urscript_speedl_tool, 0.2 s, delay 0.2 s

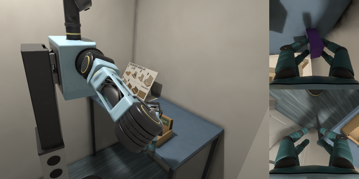R 108 561 595, 7 100 -2, 21 0 98, 28, tips 19 -22 131, 19 22 131, -19 22 131, -19 -22 131. L -207 604 1487, -5 88 46, -81 -31 50, 27, tips 19 22 130, 19 -21 130, -19 -21 130, -19 22 130. Base. Camera 1457, 2 39 92, 100 -6 0

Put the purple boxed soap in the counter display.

speedl(in_tool([0.000, 0.000, 0.000, 0.00, 0.00, 0.00]), a=5) # right
rq_move(192) # right
set_thumb([0.000, 0.000, 0.000]) # right
set_index([0.000, 0.000, 0.000]) # right
set_middle([0.000, 0.000, 0.000]) # right
set_ring([0.000, 0.000, 0.000]) # right
speedl(in_tool([-0.042, 0.024, -0.121, 0.02, -0.01, 0.04]), a=5) # left
rq_move(227) # left
set_thumb([0.000, 0.000, 0.000]) # left
set_index([0.000, 0.000, 0.000]) # left
set_middle([0.000, 0.000, 0.000]) # left
set_ring([0.000, 0.000, 0.000]) # left
set_base([0.000, 0.000, 0.00])
